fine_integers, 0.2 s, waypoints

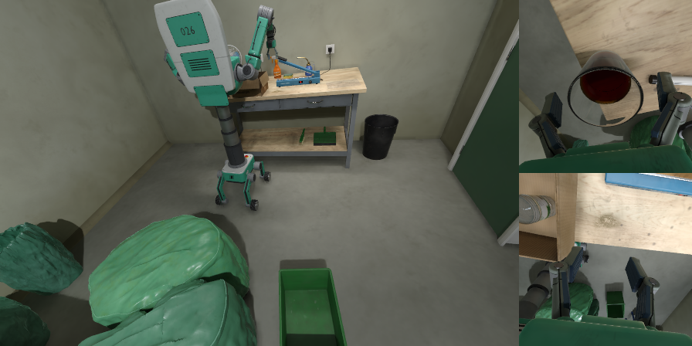R 515 -315 1195, 0 0 -100, 1 -100 0, 61. L 481 359 966, 0 0 -100, 0 -100 0, 115. Base. Camera -1514 -950 1606, 71 34 -62, 32 -93 -16
51517,-31459,119501,31397,86,24,6100,48062,35885,96625,-31399,-75,15,11469,0,0,0

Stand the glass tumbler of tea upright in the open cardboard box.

51491,-31435,119517,31399,86,25,6099,48089,35864,96040,-31418,-81,-37,11467,7,4,-1
